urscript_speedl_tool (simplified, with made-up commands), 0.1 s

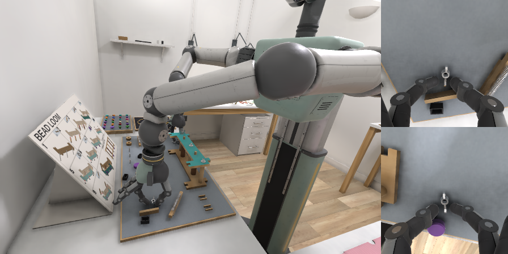R -38 427 875, 0 100 0, -64 0 77, 16, tips 0 -18 145, 23 101 130, 0 16 147, -23 102 129. L -80 427 437, 0 100 0, 100 0 2, 16, tips 0 18 145, 23 -103 129, 0 -16 146, -23 -103 129. Camera 456, 3 37 93, 100 -9 0

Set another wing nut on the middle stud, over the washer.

right: speedl(in_tool([0.000, 0.000, 0.000, 0.00, 0.00, 0.00]), a=5)
right: rq_move(222)
right: set_thumb([0.000, 0.000, 0.000])
right: set_index([0.000, 0.000, 0.000])
right: set_middle([0.000, 0.000, 0.000])
right: set_ring([0.000, 0.000, 0.000])
left: speedl(in_tool([0.002, 0.003, 0.005, 0.00, 0.00, 0.00]), a=5)
left: rq_move(223)
left: set_thumb([0.000, 0.000, 0.000])
left: set_index([0.000, 0.000, 0.000])
left: set_middle([0.000, 0.000, 0.000])
left: set_ring([0.000, 0.000, 0.000])
